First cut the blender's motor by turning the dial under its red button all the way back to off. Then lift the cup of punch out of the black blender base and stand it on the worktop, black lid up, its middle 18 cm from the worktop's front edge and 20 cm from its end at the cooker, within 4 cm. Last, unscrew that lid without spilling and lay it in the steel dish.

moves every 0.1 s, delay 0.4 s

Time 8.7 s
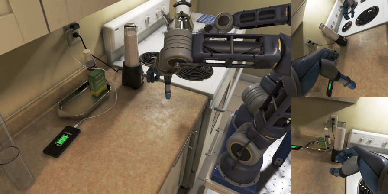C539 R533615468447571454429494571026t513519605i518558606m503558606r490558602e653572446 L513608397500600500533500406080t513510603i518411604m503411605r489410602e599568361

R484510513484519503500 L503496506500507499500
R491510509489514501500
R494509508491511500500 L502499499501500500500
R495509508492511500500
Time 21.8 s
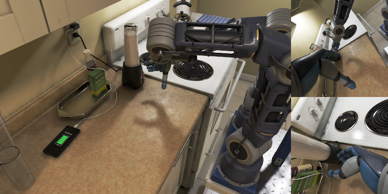C539 R502632476404528498518566573046t513510605i518569605m503568605r490569603e607570421 L516604405500600500494500400080t513510603i518411604m503411605r489410602e590567369

R501479503507496510500e511497515
R501481504507497510500e509498514
R502484505507498509500e507498514
R502487507507499508500e505498515
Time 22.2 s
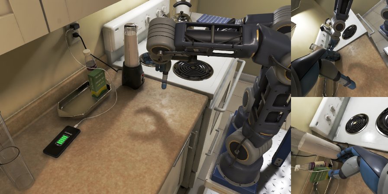C539 R500621475401513491501561579046t513510605i518569605m503568605r490569603e613568424 L516604405500600500494500400080t513510603i518411604m503411605r489410602e590567369

R502490508507500507500e502499515
R502494509507501506500e500499515
R502497509508502505500e498500514
R502499509508503504500e496500514
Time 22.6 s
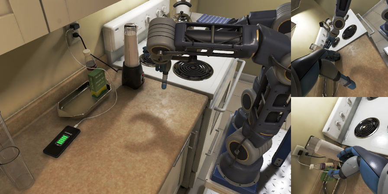C539 R500613476401501487489552585046t513510605i518569605m503568605r490569603e617567430 L516604405500600500494500400080t513510603i518411604m503411605r489410602e590567369

R502501509508504502500
R501503509508504501500
R502505509508504501500
R502506508509504500500
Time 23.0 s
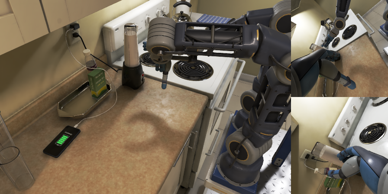C539 R501610480401493488486541590046t513510605i518569605m503568605r490569603e617567436 L516604405500600500494500400080t513510603i518411604m503411605r489410602e590567368

R501506507509504499500e490502506
R501506506508505499500e489502502
R502507505509505499500e488502502
R503508505509505498500e489502503
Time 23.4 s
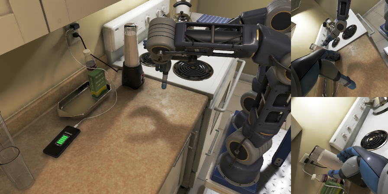C539 R501612485401493493491529595046t513510605i518569605m503568605r490569603e615567441 L516604405500600500494500400080t513510603i518411604m503411605r489410602e590567368

R503506504508504498500e491502502
R502505503507504498500e492502501
R502504502506504498500e492501500
R502503502505503498500e493501499
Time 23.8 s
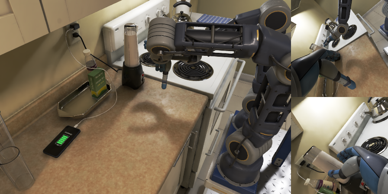C539 R501615488400495498497517598046t513510605i518569605m503568605r490569603e611568443 L516604405500600500494500400080t513510603i518411604m503411605r489410602e590567368

R502503501505502499500
R502502501504502499500
R502501501502502499500
R501500500501501499500
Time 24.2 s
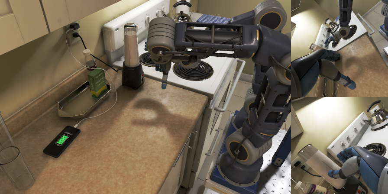C539 R502618490400498504504506600046t513510605i518569605m503568605r490569603e607568444 L516604405500600500494500400080t513510603i518411604m503411605r489410602e590567368

R501499499
hold
hold
R498499500t500497500i500502500m500503500r500502500
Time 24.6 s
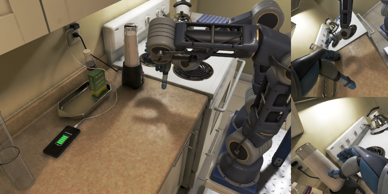C539 R502619491400500507507501600046t513510605i518569605m503568605r490569603e605569444 L516604405500600500494500400080t513510603i518411604m503411605r489410602e590567368

R494499500t500486500i500514500m500514500r500514500
R487499501t500479499i500518500m500521500r500518500
R482499501
R477499502i500508498r500509499
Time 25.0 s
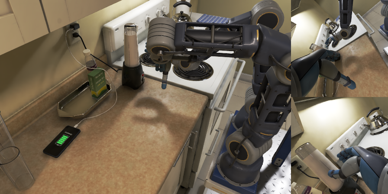C539 R502619491400500507507500600046t513510605i518569605m503568605r490569603e605569444 L516604405500600500494500400080t513510603i518411604m503411605r489410602e590567368

R475498502r500505499
R475498501
R476498500
R479499500i500501500
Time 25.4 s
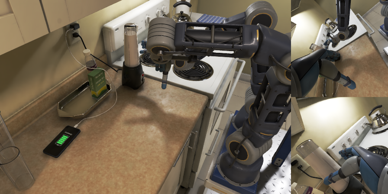C539 R495619491400501507507500600081t513491604i518587605m503588606r490586603e601570445 L516604405500600500494500400080t513510603i518411604m503411605r489410602e590567368

R483499500
R488499500
R493499500
hold
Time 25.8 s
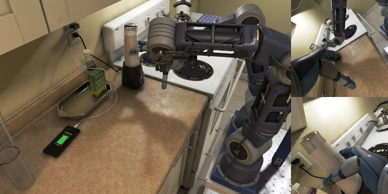C539 R484619492400500507507500600081t513489603i518589604m503590605r490590602e592573447 L516604405500600500494500400080t513510603i518411604m503411605r489410602e590567368

R500499499
hold
hold
Rt500508502i500494502m500495500r500495500
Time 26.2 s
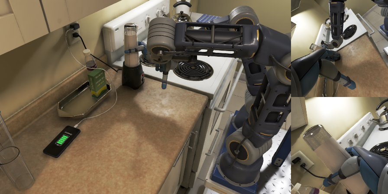C539 R479619492400500507507500600081t513489603i518589604m503590605r490590602e588575448 L516604405500600500494500400080t513510603i518411604m503411605r489410602e590567368

Rt500510502i500491502r500494500
Rt500509501i500492501
Rt500505500m500496500r500494500
R501499500t500503500i500497500m500496500r500494500
Rt500504500i500496500m500495500r500494500
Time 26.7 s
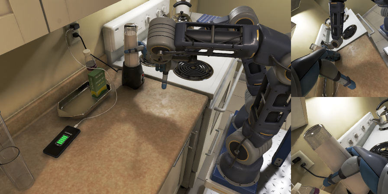C539 R479619492400500507507500600081t513490603i518588604m503589605r490589602e588575448 L516604405500600500494500400080t513510603i518411604m503411605r489410602e590567368

Rt500504500i500496500m500495500r500494500
Rt500499500i500497500m500495500r500494500
Ri500496500m500495500r500494500
Ri500496500m500495500r500495500
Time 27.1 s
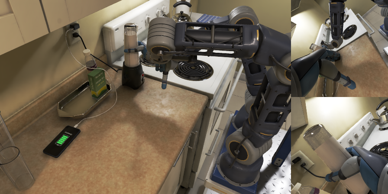C539 R479619492400500507507500600069t513499605i518580606m503583605r490581602e588575448 L516604405500600500494500400080t513510603i518411604m503411605r489410602e590567368

Rm500495500r500499500
Ri500496500m500495500
Ri500501500m500495500
Rm500495500
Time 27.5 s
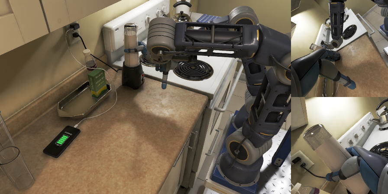C539 R479619492400500507507500600064t513500605i518576606m504577605r490574602e588575448 L516604405500600500494500400080t513510603i518411604m503411605r489410602e590567368

Rm500495500
Rt500504501i500498500m500499500
Rt501520501i500489500m500495499r500497500
Rt502535497i500481498m500491498r500495500
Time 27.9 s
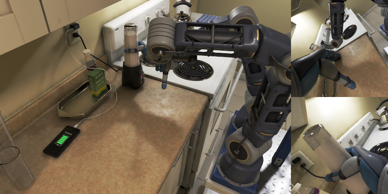C539 R479619492400500507507500600060t513499605i518572606m504571605r490574602e588575449 L516604405500600500494500400080t513510603i518411604m503411605r489410602e590567368

R501495500t502539493i499479497m500488497r500493500
R501490501t502537492i499478496m500486496r500492500
R502484501t502533493m500485496r500491500
R503479500t503530494
R503475499501500500500r501491499
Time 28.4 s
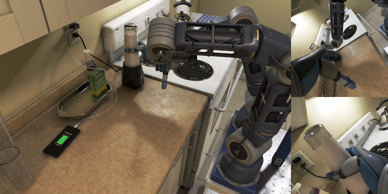C539 R479619492400500507507500600053t513504605i518571605m504569605r490574602e588575448 L516604405500600500494500400080t513510603i518411604m503411605r489410602e590567368

R502475498503500498500
R507481491509501492500
R513489483516501486500
R515496480519501482500
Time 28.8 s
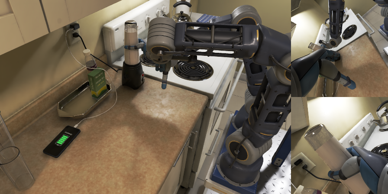C539 R479614492400500507507501600047t512509604i517569604m503568605r489572602e590574448 L516604405500600500494500400080t513510603i518411604m503411605r489410602e590567368

R514501481520502481500
R513502481520501481500
R512501482520501481500
R513502483520501480500
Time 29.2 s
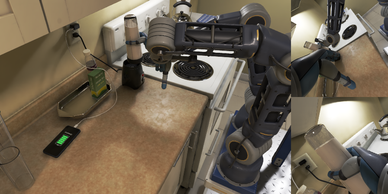C539 R482608488401510509507486599047t512508604i516569604m503567605r489572602e596571444 L516604405500600500494500400080t513510603i518411604m503411605r489410602e590567368

R513502483520501480500t501532494
R512502483520501480500
R511501484520502480500
R510502484520501480500
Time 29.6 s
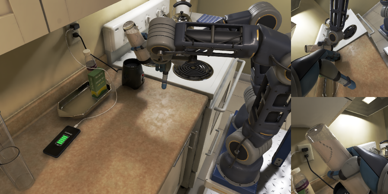C539 R487610481407533517501457590047t513508604i516568604m503567605r489572602e602569441 L516604405500600500494500400080t513510603i518411604m503411605r489410602e590567368

R510503484520501480500t499533494i501481498
R510504483520501480500
R510505483519501480500
R509506485519501479500
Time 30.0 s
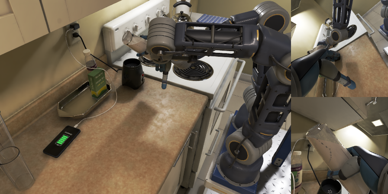C539 R492612474421551532487434574047t514508604i516568604m503567605r489571602e606568439 L516604405500600500494500400080t513510603i518411604m503411605r489410602e590567368

R508506485519501479500
R508507485519501479500
R508508485519501479500t497533494
R508509486519501479500
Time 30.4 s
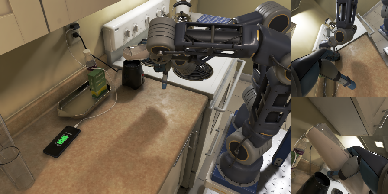C539 R497615468438560550467422553048t514507604i517568605m503567605r489571602e607568437 L516604405500600500494500400080t513510603i518411604m503411605r489410602e590567368

R508511486519501479500
R508512487518501479500
R508512486518501479500
R508513487518501479500
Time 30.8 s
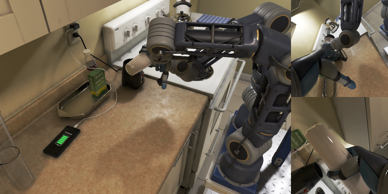C539 R500619462457560568443424531048t514507604i517568605m503567605r490571602e605568436 L516604405500600500494500400080t513510603i518411604m503411605r489410602e590567368

R508513487518501479500
R508513488517501479500
R509513488517501479500
R509515488517501479500
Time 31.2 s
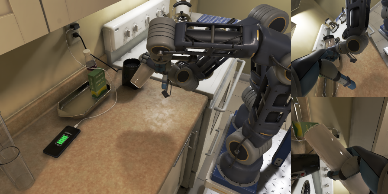C539 R504625457476548584422439512047t514507604i518568605m503567605r490571602e601569434 L516604405500600500494500400080t513510603i518411604m503411605r489410602e590567368

R510517487517501479500
R510520485517501479500e483508486
R511522484516501480500
R510518486510501487500
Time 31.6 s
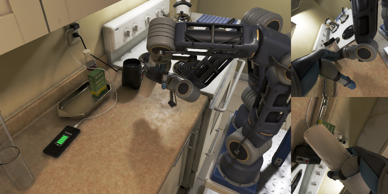C539 R507631452489530595406465500047t514508604i518568605m503567605r490571602e596571431 L516604405500600500494500400080t513510603i518411604m503411605r489410602e590567368

R508512490504501494500t497533494r500492499
R505506495501500498500
hold
hold
